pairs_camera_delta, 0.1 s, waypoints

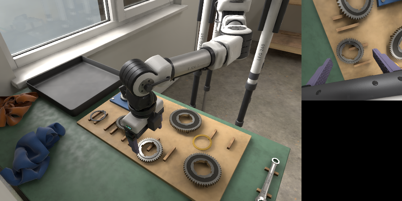R -10 105 608, 8 69 72, 62 -60 51, 95. Camera 545, -3 -78 -62

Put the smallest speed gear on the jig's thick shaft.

position x=+1 y=+16 z=+6 rotation rx=+0.0 ry=+1.2 rz=+0.9
